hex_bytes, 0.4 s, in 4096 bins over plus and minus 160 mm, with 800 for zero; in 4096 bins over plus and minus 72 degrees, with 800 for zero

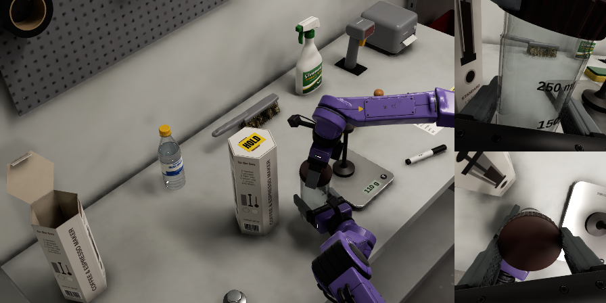R 138 1113 1104, -15 98 11, 38 -4 92, 81. L 129 1217 1119, -44 9 90, 90 0 44, 77. Camera 2164, -6 68 73, 100 8 0

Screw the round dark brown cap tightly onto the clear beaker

80580D82382276A8013F2800800800800800800483
